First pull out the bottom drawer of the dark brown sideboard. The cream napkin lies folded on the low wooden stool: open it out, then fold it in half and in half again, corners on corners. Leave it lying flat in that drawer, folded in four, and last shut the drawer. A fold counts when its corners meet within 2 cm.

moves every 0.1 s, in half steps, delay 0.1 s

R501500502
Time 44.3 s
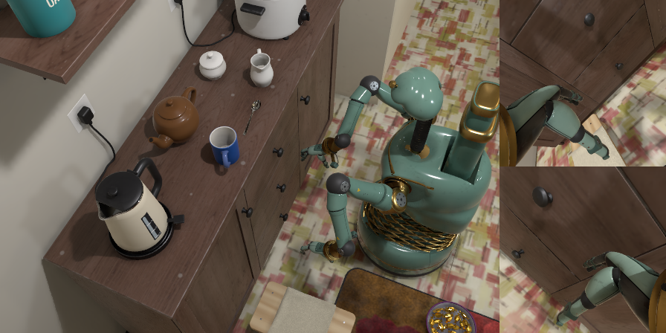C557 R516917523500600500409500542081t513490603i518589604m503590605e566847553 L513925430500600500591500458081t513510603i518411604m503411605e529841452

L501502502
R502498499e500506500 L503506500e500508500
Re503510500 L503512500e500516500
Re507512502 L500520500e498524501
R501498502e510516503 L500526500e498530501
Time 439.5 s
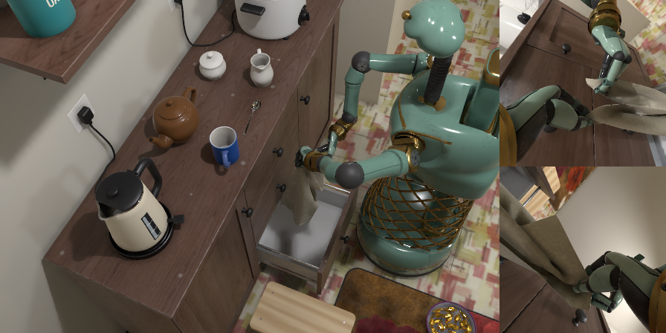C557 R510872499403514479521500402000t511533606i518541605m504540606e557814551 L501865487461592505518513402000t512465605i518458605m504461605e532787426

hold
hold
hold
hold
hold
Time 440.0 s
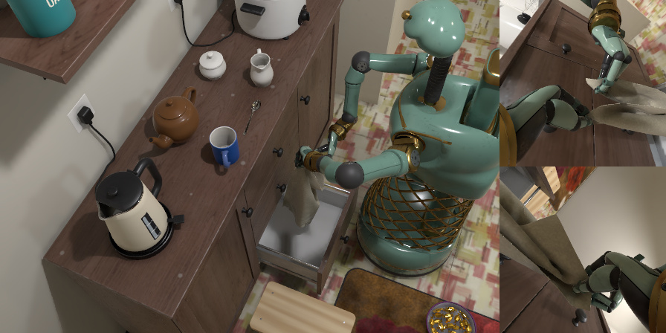C557 R510872499403514479521500402000t511533606i518541605m504540606e557814551 L501865487461592505518513402000t512465605i518458605m504461605e532787426

hold
hold
hold
hold
hold
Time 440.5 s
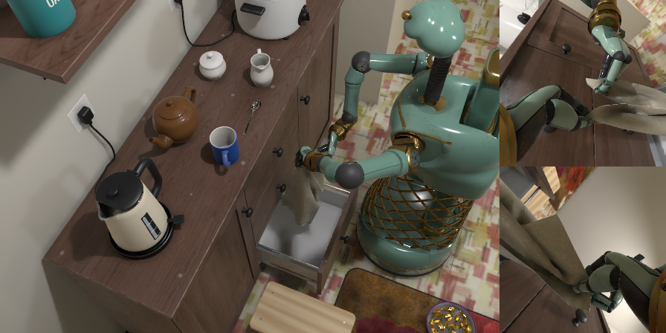C557 R510872499403514479521500402000t511533606i518541605m504540606e557814551 L501865487461592505518513402000t512465605i518458605m504461605e532787426

hold
hold
hold
hold
hold
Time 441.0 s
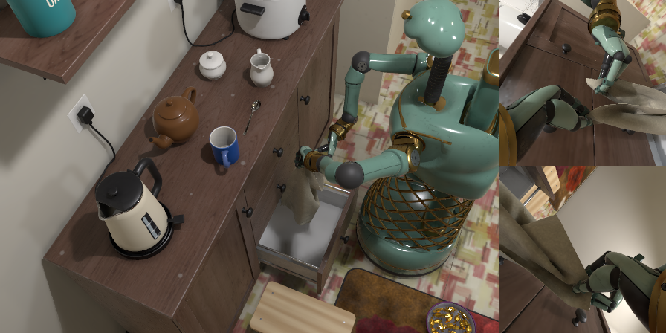C557 R510872499403514479521500402000t511533606i518541605m504540606e557814551 L501865487461592505518513402000t512465605i518458605m504461605e532787426

hold
hold
hold
hold
hold
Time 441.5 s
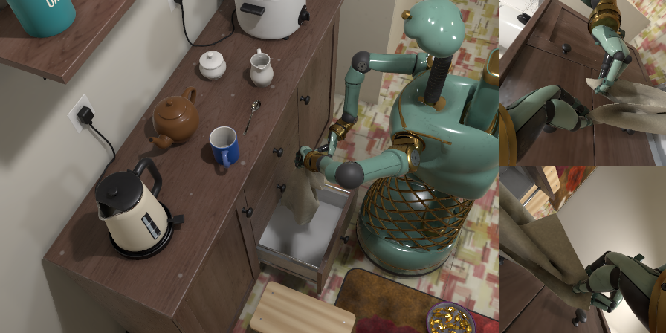C557 R510872499403514479521500402000t511533606i518541605m504540606e557814551 L501865487461592505518513402000t512465605i518458605m504461605e532787426

hold
hold
hold
hold
hold
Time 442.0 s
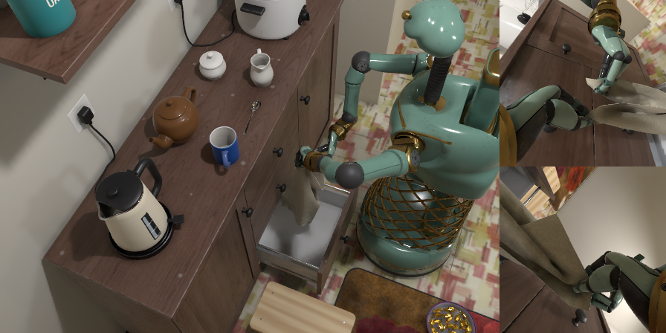C557 R510872499403514479521500402000t511533606i518541605m504540606e557814551 L501865487461592505518513402000t512465605i518458605m504461605e532787426

hold
hold
hold
hold
hold
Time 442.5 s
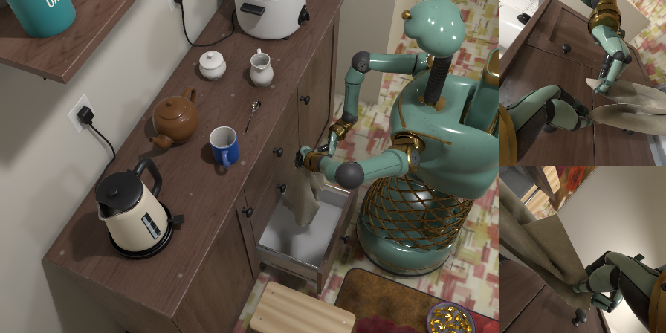C557 R510872499403514479521500402000t511533606i518541605m504540606e557814551 L501865487461592505518513402000t512465605i518458605m504461605e532787426

hold
hold
hold
hold
hold
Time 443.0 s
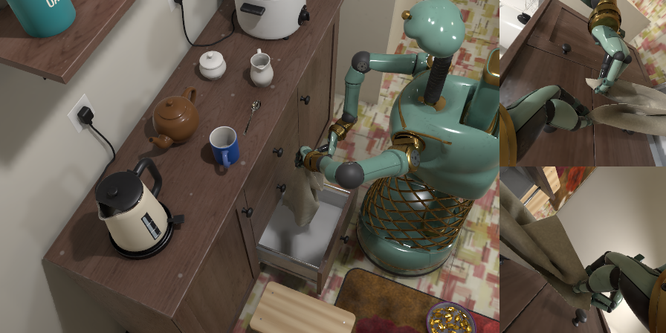C557 R510872499403514479521500402000t511533606i518541605m504540606e557814551 L501865487461592505518513402000t512465605i518458605m504461605e532787426

hold
hold
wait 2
Rm500503500
hold
hold
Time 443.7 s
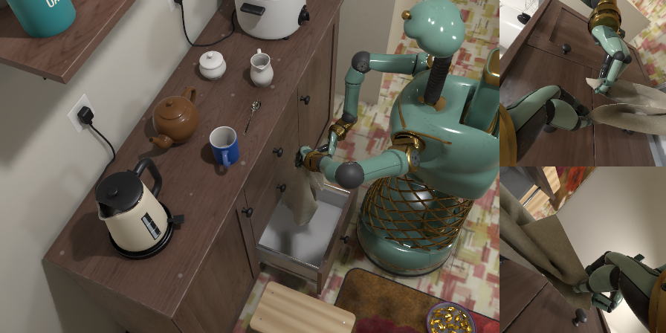C557 R510872499403514479521500402000t511534606i518541605m504542607e557814551 L501865487461592505518513402000t512465605i518458605m504461605e532787426

Rm500503500
hold
Rm500503500
Rm500503500
hold
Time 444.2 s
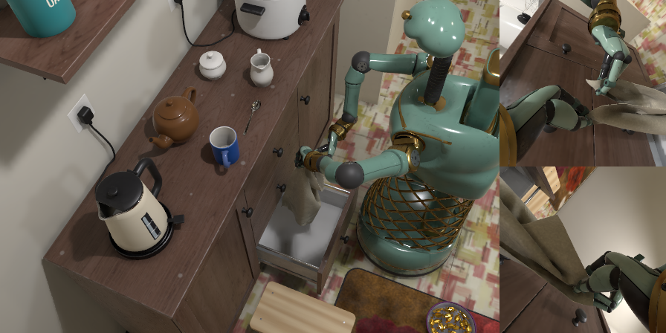C557 R510872499403514479521500402000t510535606i518541605m504547607e557814551 L501865487461592505518513402000t512465605i518458605m504461605e532787426

Rm500503500
hold
Rm500503500
hold
Rm500503499
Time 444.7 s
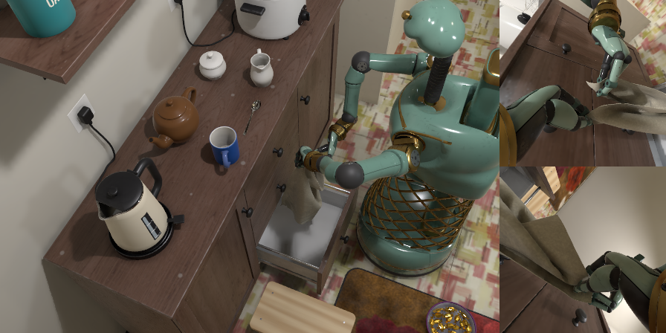C557 R510872499403514479521500402000t510536605i518541605m504551607e557814551 L501865487461592505518513402000t512465605i518458605m504461605e532787426

Rm500503500
Rm500504500
Rm500504501
Rm500504501
Rm500504501
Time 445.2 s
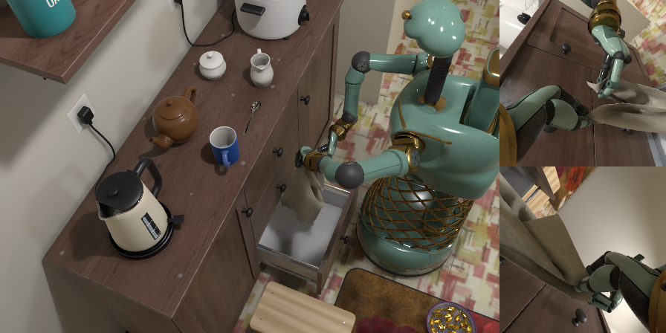C557 R510872499403514479521500402000t510536605i518541605m504556607e557814551 L501865487461592505518513402000t512465605i518458605m504461605e532787426

Rm500504500
Rm500504500
Rm500504500
Rm500505500
Rm500505500
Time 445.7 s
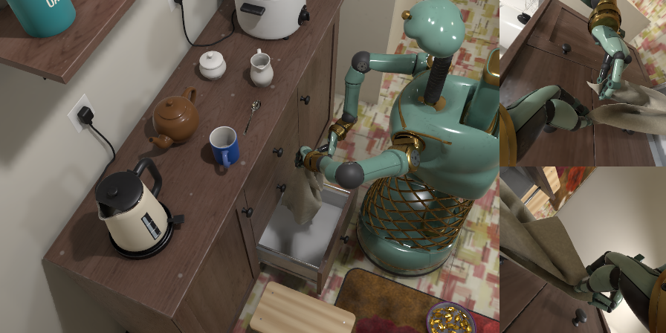C557 R510872499403514479521500402003t509536605i518541605m504562608e557814551 L501865487461592505518513402000t512465605i518458605m504461605e532787426

Rm500505500
Rm500505500
Rm500505500
Rm500505500
Rm500505500
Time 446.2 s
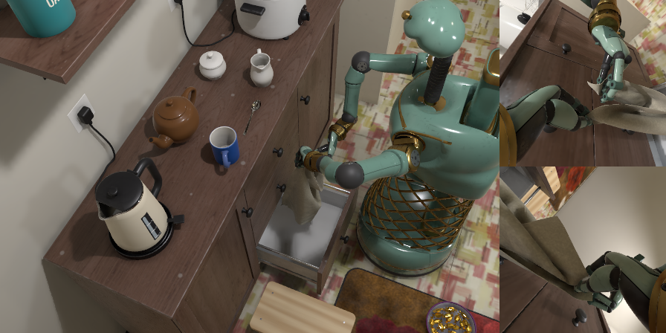C557 R510872499403514479521500402007t509536605i518541605m504570608e557814551 L501865487461592505518513402000t512465605i518458605m504461605e532787426

Rm500505500
Rm500504500
Rm500504499
Rm500504499
Rm500504499
